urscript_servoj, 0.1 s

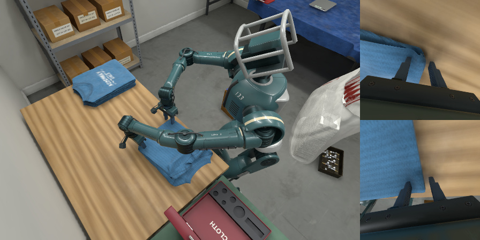R joints 79 25 -88 96 -96 86 24, 439 -55 827, -6 6 -100, 72 -69 -8, 42. L joints 85 6 -96 35 -79 89 -105, 590 100 824, -18 -7 -98, 73 -68 -9, 42. Torso joints 327. Base. Camera 389 737 1871, -1 -60 -80, -100 1 0
servoj([1.3798, 0.4425, -1.5406, 1.6751, -1.6742, 1.5022, 0.4218]) # right
rq_move(158) # right
servoj([1.4759, 0.1036, -1.6818, 0.6051, -1.3717, 1.5537, -1.8275]) # left
rq_move(158) # left
set_torso([0.327])
set_base([0.000, 0.000, 0.0000])

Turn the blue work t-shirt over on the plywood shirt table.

servoj([1.3770, 0.4401, -1.5426, 1.6726, -1.6774, 1.4994, 0.4216]) # right
servoj([1.4737, 0.1043, -1.6822, 0.6064, -1.3726, 1.5501, -1.8275]) # left
